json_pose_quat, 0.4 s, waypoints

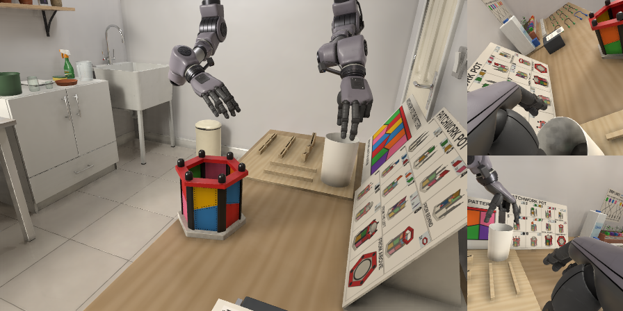R 349 12 182, -16 43 -89, 63 73 24, 96, tips 15 -12 123, 26 105 124, 5 106 125, -16 106 122, -40 102 103. L 341 363 175, 0 0 -100, -96 -28 0, 96, tips 15 12 123, 26 -104 125, 5 -106 126, -11 -40 66, -27 -38 59. Base. Camera 1199 397 426, -85 -36 -39, -40 92 2
{"right": {"position": [0.349, 0.012, 0.182], "rotation": [0.153, -0.315, -0.918, -0.184], "gripper": 0.096, "thumb": [0.015, -0.012, 0.123], "index": [0.026, 0.105, 0.124], "middle": [0.005, 0.106, 0.125], "ring": [-0.016, 0.106, 0.122], "little": [-0.040, 0.102, 0.103]}, "left": {"position": [0.341, 0.363, 0.175], "rotation": [0.000, 0.799, -0.601, -0.002], "gripper": 0.096, "thumb": [0.015, 0.012, 0.123], "index": [0.026, -0.104, 0.125], "middle": [0.005, -0.106, 0.126], "ring": [-0.011, -0.040, 0.066], "little": [-0.027, -0.038, 0.059]}, "base": [0.000, 0.000, 0.000]}

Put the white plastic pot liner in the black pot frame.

{"right": {"position": [0.349, 0.012, 0.183]}, "left": {"position": [0.342, 0.362, 0.146], "index": [0.026, -0.105, 0.125], "middle": [0.005, -0.106, 0.125], "ring": [-0.012, -0.040, 0.065]}}
